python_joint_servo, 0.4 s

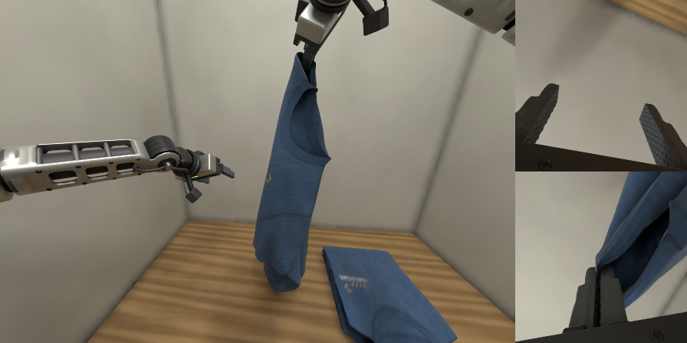R joints 131 12 -77 55 72 -84 -18, 589 -84 735, 87 4 -49, -44 52 -73, 2. L joints 113 43 -108 90 -105 37 -122, 646 157 431, 78 -33 -53, 19 94 -29, 82. Torso joints 483. Base. Head 3 18. Camera 133 5 620, 95 5 -31, 5 -100 0
right.servo_j([2.286, 0.216, -1.351, 0.959, 1.248, -1.465, -0.306])
right.gripper.move(0.002)
left.servo_j([1.978, 0.755, -1.877, 1.577, -1.831, 0.645, -2.124])
left.gripper.move(0.082)
torso.move(0.483)
base.move(0.000, 0.000, 0.000)
head.move(0.054, 0.315)

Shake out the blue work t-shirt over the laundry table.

right.servo_j([2.310, 0.184, -1.378, 0.930, 1.231, -1.499, 0.000])
right.gripper.move(0.001)
left.servo_j([1.976, 0.755, -1.878, 1.577, -1.833, 0.644, -2.123])
